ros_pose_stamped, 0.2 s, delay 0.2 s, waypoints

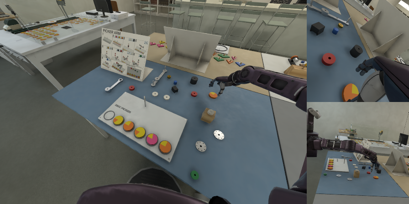R 638 -270 78, 0 1 -100, 91 41 0, 66, tips 12 0 104, 20 79 105, 5 78 105, -8 34 55, -17 33 50. Base. Camera 126 12 512, 62 12 -78, 19 -98 0
pose: {position: {x: 0.6378, y: -0.2695, z: 0.0781}, orientation: {x: -0.545, y: -0.838, z: -0.001, w: 0.003}}
gripper: {position: 0.0660}
thumb: {thumb_x: 0.0124, thumb_y: 0.0000, thumb_z: 0.1044}
index: {index_x: 0.0203, index_y: 0.0788, index_z: 0.1054}
middle: {middle_x: 0.0050, middle_y: 0.0784, middle_z: 0.1054}
ring: {ring_x: -0.0079, ring_y: 0.0335, ring_z: 0.0554}
little: {little_x: -0.0174, little_y: 0.0332, little_z: 0.0498}
base: {forward: 0.0000, left: 0.0000, turn_left: 0.000}

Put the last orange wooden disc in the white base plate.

pose: {position: {x: 0.6620, y: -0.2893, z: 0.0601}, orientation: {x: -0.594, y: -0.804, z: -0.001, w: -0.001}}
gripper: {position: 0.0654}
thumb: {thumb_x: 0.0124, thumb_y: 0.0003, thumb_z: 0.1044}
index: {index_x: 0.0203, index_y: 0.0790, index_z: 0.1054}
middle: {middle_x: 0.0050, middle_y: 0.0785, middle_z: 0.1054}
ring: {ring_x: -0.0080, ring_y: 0.0332, ring_z: 0.0548}
little: {little_x: -0.0181, little_y: 0.0332, little_z: 0.0491}
base: {forward: -0.0004, left: 0.0000, turn_left: 0.000}
